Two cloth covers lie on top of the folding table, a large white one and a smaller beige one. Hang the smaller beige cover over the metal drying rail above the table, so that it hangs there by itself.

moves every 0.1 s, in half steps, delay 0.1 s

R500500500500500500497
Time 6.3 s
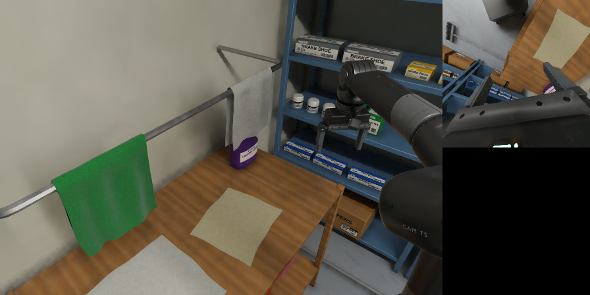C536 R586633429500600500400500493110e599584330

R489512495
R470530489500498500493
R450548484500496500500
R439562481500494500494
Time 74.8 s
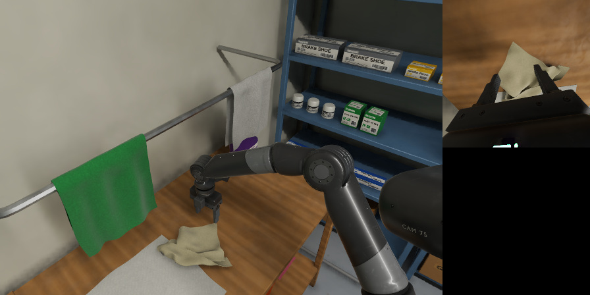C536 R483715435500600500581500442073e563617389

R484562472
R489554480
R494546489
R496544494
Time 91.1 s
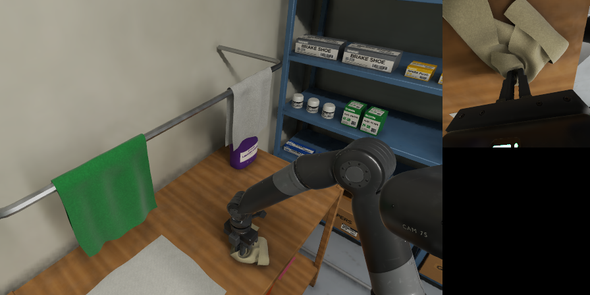C536 R512729408500600500576500435015e573599369

R500500500500500500540
R500498500500500500540
R500498500500500500540
R500500500500500500534
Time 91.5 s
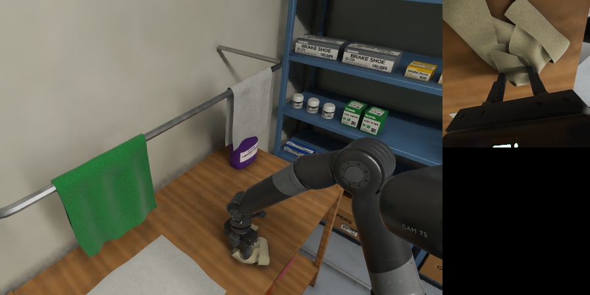C536 R512729408500600500576500435051e573600369

hold
hold
hold
hold
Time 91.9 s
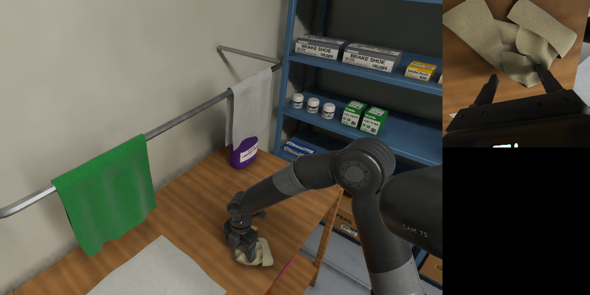C536 R512729408500600500576500435085e573600369

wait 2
R502476501
R505450504
R511426511
R517412520
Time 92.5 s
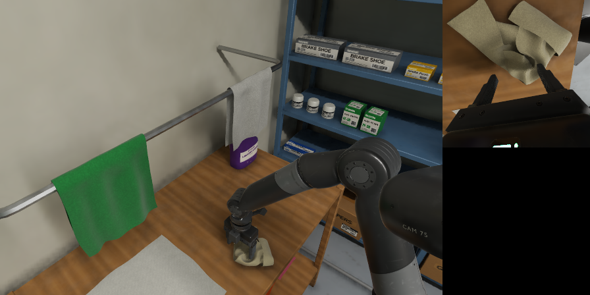C536 R513724408500600500576500435085e575598367

R532414537
R548426557
R559442570
R561454571
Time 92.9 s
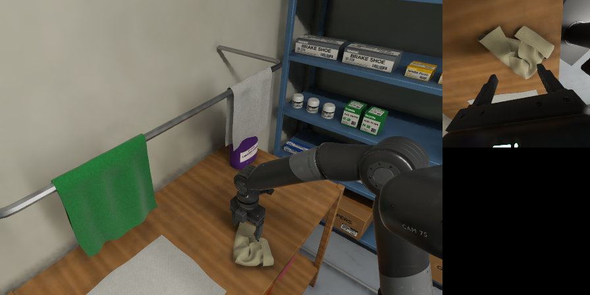C536 R520706416500600500576500435085e583593360

R554464562
R541470547
R523484527
R509494510
